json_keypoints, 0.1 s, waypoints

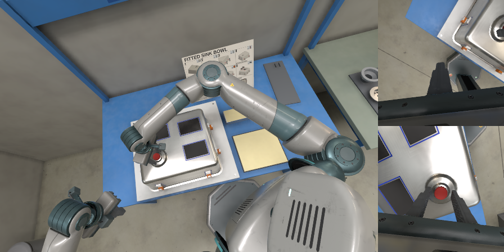R 522 184 210, 1 1 -100, -55 83 0, 54. L 400 401 308, 0 0 -100, 24 -97 0, 0. Base. Camera 199 104 1018, 38 -15 -91, -63 -77 -13
{"right": {"points": [521.5, 183.0, 330.4, 543.0, 152.8, 210.4, 501.8, 214.8, 210.5]}, "left": {"points": [399.6, 401.2, 428.5, 402.1, 391.4, 308.5, 397.3, 410.8, 308.5]}, "base": [0.0, 0.0, 0.000]}

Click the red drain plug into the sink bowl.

{"right": {"points": [522.7, 184.4, 340.2, 543.3, 153.2, 220.3, 502.1, 215.2, 220.1]}, "left": {"points": [400.5, 401.5, 428.3, 406.8, 371.8, 308.4, 392.6, 430.1, 308.3]}, "base": [0.0, 0.7, 0.000]}
